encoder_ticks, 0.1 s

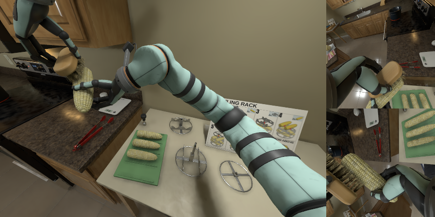R joints 85 21 -36 101 -116 78 -39, 376 179 1306, -20 98 9, 26 14 -96, 28, tips 15 19 104, 20 60 105, 5 59 105. L joints 149 62 -107 88 -124 147 -87, 432 214 1381, 35 -21 -91, 17 -94 28, 37, tips 13 -13 105, 18 -62 105, 4 -63 105. Torso joints 301. Base. Camera 117 -6 1445, 80 -7 -60, -8 -100 1
3013,2292,1634,3199,728,2940,1606,28,15,19,104,20,60,105,5,59,105,3746,2757,836,3053,642,3716,1058,37,13,-13,105,18,-62,105,4,-63,105,301,0,0,2048

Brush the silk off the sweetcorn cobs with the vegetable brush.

3014,2292,1634,3201,727,2939,1606,13,17,58,86,17,31,92,5,45,99,3699,2801,892,3035,664,3663,1082,23,16,-43,96,17,-43,100,4,-53,103,301,0,0,2048
